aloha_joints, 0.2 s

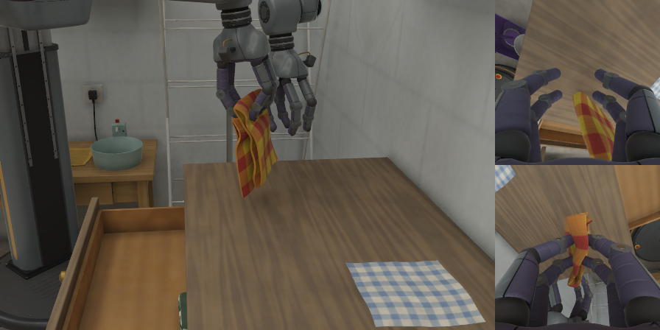R joints 82 9 -79 34 -99 81 5, 822 -22 1005, 12 11 -99, -94 -32 -14, 5, tips 22 -12 174, 22 12 177, -22 13 174, -22 -12 173. L joints 85 23 -100 47 -89 69 5, 813 144 933, 17 0 -99, 93 -34 16, 57, tips 22 38 176, 22 -38 176, -22 -38 176, -22 39 176. Torso joints 706. Camera 1467 -866 1314, -57 73 -38, 79 62 1
[1.490, 0.409, -1.749, 0.829, -1.554, 1.207, 0.093, 0.38, 0.022, 0.038, 0.176, 0.022, -0.038, 0.176, -0.022, -0.038, 0.176, -0.022, 0.039, 0.176, 1.439, 0.158, -1.374, 0.592, -1.736, 1.409, 0.084, 0.03, 0.022, -0.012, 0.174, 0.022, 0.012, 0.177, -0.022, 0.013, 0.174, -0.022, -0.012, 0.173, 0.706]

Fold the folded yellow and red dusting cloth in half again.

[1.490, 0.410, -1.749, 0.829, -1.554, 1.207, 0.093, 0.38, 0.022, 0.039, 0.176, 0.022, -0.039, 0.176, -0.022, -0.038, 0.176, -0.022, 0.039, 0.176, 1.439, 0.182, -1.378, 0.629, -1.736, 1.444, 0.268, 0.00, 0.023, 0.020, 0.156, 0.022, -0.036, 0.142, -0.022, -0.029, 0.147, -0.022, 0.028, 0.147, 0.706]
